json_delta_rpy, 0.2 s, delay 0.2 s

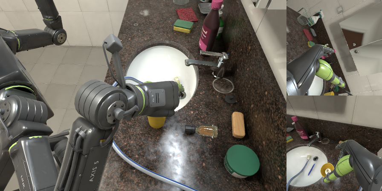R 352 -430 1080, 38 49 -78, 79 -61 0, 71, tips 15 -12 123, 15 105 124, 6 43 74, -10 40 66, -21 39 60. L 453 117 1217, 11 -98 17, -98 -8 19, 96, tips 15 12 123, 21 -106 124, 4 -106 125, -13 -107 122, -28 -104 102. Camera 138 -654 1463, 36 50 -79, 77 -63 -5

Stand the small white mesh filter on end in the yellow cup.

{"right": {"position": {"x": 0.0, "y": 0.0, "z": 1.2}, "rotation": {"roll": -0.4, "pitch": 0.4, "yaw": -0.2}, "grip": 0.75}}
